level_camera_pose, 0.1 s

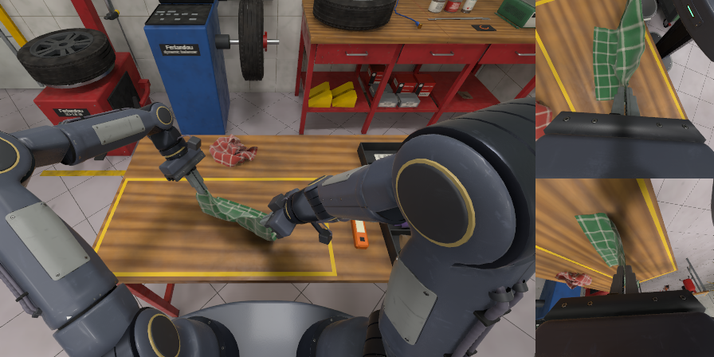R -3 583 313, -52 83 22, -50 -8 -87, 3. L -190 583 416, 38 88 -29, -49 -8 -87, 3. Base. Head 0 52. Camera 756, 0 79 61, 100 0 0
R499646328448583522450492413003 L453646354538588471451492413003 B500500500 E500500

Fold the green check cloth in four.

R496656324447582521450490414004 L450655349537588469451490414004
